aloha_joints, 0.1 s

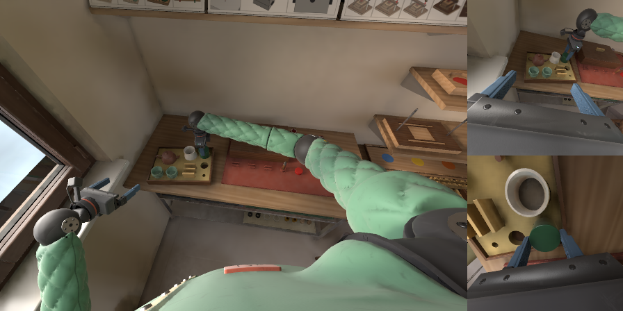R joints 51 19 -71 79 53 -86 -22, 806 -3 80, 0 0 -100, 97 -25 0, 57. L joints -20 12 15 141 43 -66 -24, 532 297 286, 78 -37 -50, -43 -90 0, 110. Torso joints 917. Base. Head -13 52. Camera 135 -15 869, 59 -14 -79, -22 -97 0
[-0.356, 0.205, 0.257, 2.457, 0.748, -1.160, -0.414, 1.00, 0.885, 0.339, -1.234, 1.373, 0.923, -1.498, -0.377, 0.52, 0.917, 0.000, 0.000, 0.000, -0.226, 0.909]

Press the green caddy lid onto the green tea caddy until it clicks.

[-0.356, 0.205, 0.257, 2.457, 0.748, -1.159, -0.415, 1.00, 0.884, 0.340, -1.233, 1.376, 0.924, -1.498, -0.376, 0.43, 0.918, 0.000, 0.000, 0.000, -0.224, 0.908]
